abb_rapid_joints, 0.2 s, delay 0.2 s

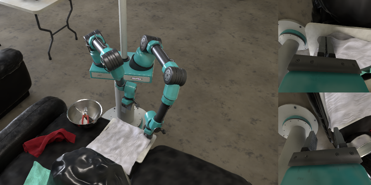R joints -32 80 137 -131 46 112, 320 67 611, 26 -15 -95, 82 -48 30, 50. L joints 18 69 100 94 -16 131, 497 262 542, 6 -3 -100, 91 -41 6, 2. Camera 1647 305 2057, -72 -8 -69, -12 99 1
T_ROB_R: MoveAbsJ [-32.1,79.5,136.5,-131.3,45.7,111.6], vmax, fine, tool0;
T_ROB_R: g_MoveTo 49.9;
T_ROB_L: MoveAbsJ [18.5,69.2,100.4,94.0,-16.3,131.3], vmax, fine, tool0;
T_ROB_L: g_MoveTo 1.8;

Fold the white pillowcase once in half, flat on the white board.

T_ROB_L: MoveAbsJ [18.7,69.9,99.1,95.0,-15.9,129.9], vmax, fine, tool0;
T_ROB_L: g_MoveTo 11.8;
